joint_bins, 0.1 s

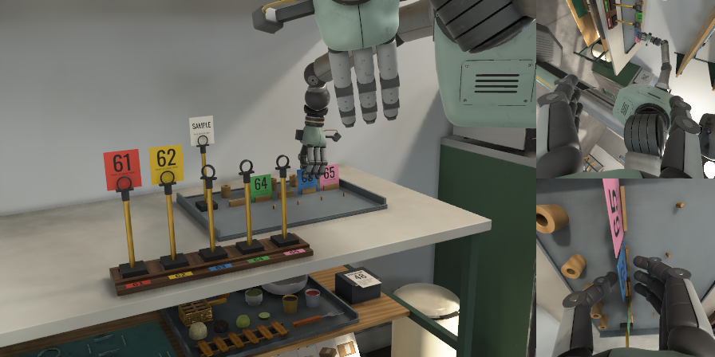R joints 82 59 -123 45 -51 31 -46, 526 -634 77, 10 12 -99, -69 73 2, 23, tips 0 -21 145, 23 20 146, 0 20 146, -23 19 146. L joints 56 142 -61 129 -41 85 -132, 206 365 495, 11 -87 -47, 24 -44 87, 126, tips 0 76 145, 23 -74 147, 0 -74 147, -23 -74 147. Torso joints 895. Base. Camera 101 1000 527, 31 -91 -27, -95 -31 -3

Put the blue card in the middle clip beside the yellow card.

128 128 128 128 128 128 128 32 128 129 128 128 127 128 128 127 128 128 127 128 128 128 128 128 128 128 128 255 128 128 128 128 128 128 128 128 128 128 128 128 128 128 128 128
